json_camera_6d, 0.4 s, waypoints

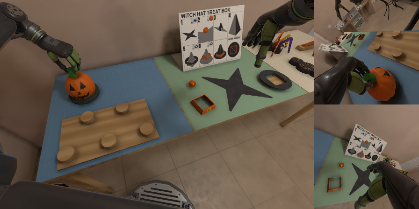R 288 -160 403, 0 62 79, 15 -78 61, 96, tips 15 -12 123, 21 106 124, 4 106 125, -13 107 122, -28 104 102. L -373 -149 577, 2 61 79, -100 -6 8, 22, tips 15 -27 124, 21 -67 125, 3 -63 125, -13 -60 121, -28 -61 109. Base. Camera 515, 0 -62 -79
{"right": {"position": [0.288, -0.160, 0.403], "rotation": [-0.989, -0.116, 0.092, 0.148, -0.777, 0.612], "gripper": 0.096, "thumb": [0.015, -0.012, 0.123], "index": [0.021, 0.106, 0.124], "middle": [0.004, 0.106, 0.125], "ring": [-0.013, 0.107, 0.122], "little": [-0.028, 0.104, 0.102]}, "left": {"position": [-0.373, -0.149, 0.577], "rotation": [-0.095, 0.787, -0.609, -0.995, -0.062, 0.075], "gripper": 0.022, "thumb": [0.015, -0.027, 0.124], "index": [0.021, -0.067, 0.125], "middle": [0.003, -0.063, 0.125], "ring": [-0.013, -0.060, 0.121], "little": [-0.028, -0.061, 0.109]}, "base": [0.000, 0.000, 0.000]}

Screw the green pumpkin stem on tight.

{"right": {"position": [0.289, -0.159, 0.404], "rotation": [-0.989, -0.117, 0.091, 0.148, -0.777, 0.612], "gripper": 0.096, "thumb": [0.015, -0.012, 0.123], "index": [0.021, 0.106, 0.124], "middle": [0.004, 0.106, 0.125], "ring": [-0.013, 0.107, 0.122], "little": [-0.028, 0.104, 0.102]}, "left": {"position": [-0.374, -0.148, 0.577], "rotation": [0.167, 0.773, -0.612, -0.986, 0.129, -0.105], "gripper": 0.022, "thumb": [0.015, -0.026, 0.124], "index": [0.021, -0.067, 0.125], "middle": [0.003, -0.064, 0.125], "ring": [-0.013, -0.061, 0.121], "little": [-0.028, -0.062, 0.109]}, "base": [0.000, 0.000, 0.000]}
